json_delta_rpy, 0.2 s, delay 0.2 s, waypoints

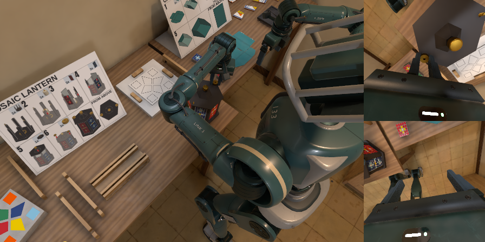R 343 -293 233, 0 0 -100, 0 -100 0, 110. L 422 -83 152, 0 0 -100, 74 67 0, 21. Base. Camera 18 544 1039, 34 -38 -86, -67 -74 6

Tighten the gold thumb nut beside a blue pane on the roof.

{"right": {"position": {"x": 0.0, "y": 0.0, "z": -0.3}}, "left": {"position": {"x": -0.2, "y": -0.3, "z": 0.3}, "rotation": {"roll": 0.0, "pitch": 0.0, "yaw": -2.3}, "grip": 0.32}, "base": {"forward": -0.5, "left": 0.3, "turn_left": 0.0}}
